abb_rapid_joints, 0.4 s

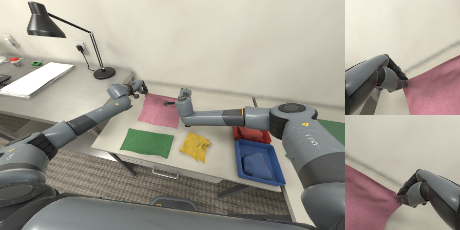R joints 71 35 -96 90 6 -66 120, 682 8 917, 45 8 -89, 89 -17 43, 0, tips 16 39 124, 24 50 125, 6 47 124, -14 43 57. L joints 31 57 -44 91 29 -21 51, 718 247 929, 39 -27 -88, -89 12 -43, 0, tips 16 -40 124, 24 -50 125, 6 -48 125, -14 -43 56. Torso joints 672. Base. Head 6 50. Camera 128 8 1422, 64 7 -77, 10 -99 0
T_ROB_R: MoveAbsJ [71.3,34.8,-95.8,89.6,5.6,-65.8,120.0], vmax, fine, tool0;
T_ROB_R: g_MoveTo 0.0;
T_ROB_R: Set_thumb [16.0,39.4,124.4];
T_ROB_R: Set_index [23.7,49.6,124.7];
T_ROB_R: Set_middle [5.6,46.9,124.0];
T_ROB_R: Set_ring [-13.5,42.6,56.6];
T_ROB_L: MoveAbsJ [31.5,57.1,-44.5,90.5,28.8,-20.9,51.2], vmax, fine, tool0;
T_ROB_L: g_MoveTo 0.0;
T_ROB_L: Set_thumb [15.5,-39.7,124.4];
T_ROB_L: Set_index [23.7,-50.3,124.8];
T_ROB_L: Set_middle [5.6,-47.8,124.7];
T_ROB_L: Set_ring [-13.5,-42.5,56.2];
Set_torso [672.1];
Set_base [0.0,0.0,0.0];
Set_head [5.9,50.1];

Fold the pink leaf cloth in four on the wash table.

T_ROB_R: MoveAbsJ [68.6,35.3,-97.4,95.2,-2.0,-72.7,123.8], vmax, fine, tool0;
T_ROB_R: Set_thumb [19.3,62.2,115.6];
T_ROB_R: Set_index [22.8,37.9,120.1];
T_ROB_R: Set_middle [5.6,39.2,119.9];
T_ROB_R: Set_ring [-13.4,42.7,56.5];
T_ROB_L: MoveAbsJ [18.7,55.3,-35.1,97.2,16.7,-19.2,54.3], vmax, fine, tool0;
T_ROB_L: Set_thumb [18.9,-62.5,115.2];
T_ROB_L: Set_index [22.8,-38.4,120.2];
T_ROB_L: Set_middle [5.6,-38.0,119.0];
T_ROB_L: Set_ring [-13.4,-42.4,56.4];
